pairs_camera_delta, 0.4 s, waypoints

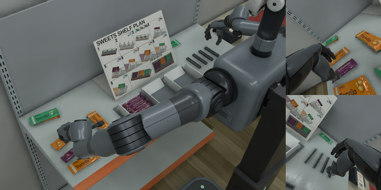R 361 -284 1714, -3 68 73, -66 -56 50, 42, tips 17 17 124, 26 76 125, 6 76 125, -13 40 67. L -283 188 1349, -5 67 74, 70 55 -46, 47, tips 17 -15 124, 26 -78 125, 6 -78 124, -13 -40 67. Base. Camera 1194, 3 -69 -73

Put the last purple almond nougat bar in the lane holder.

R: position x=+0 y=+0 z=+1 grip=+1 thumb thumb_x=+0 thumb_y=+0 thumb_z=+0 index index_x=+1 index_y=+0 index_z=+0 middle middle_x=+0 middle_y=+0 middle_z=+0 ring ring_x=+0 ring_y=+0 ring_z=-1 | L: position x=-1 y=+40 z=+41 rotation rx=-0.5 ry=-1.9 rz=-3.2 grip=+1 thumb thumb_x=+0 thumb_y=+0 thumb_z=+0 index index_x=+0 index_y=+0 index_z=+0 middle middle_x=+0 middle_y=+0 middle_z=+0 ring ring_x=+0 ring_y=+0 ring_z=+0 | base forward=+0 left=+0 turn_left=+0.0
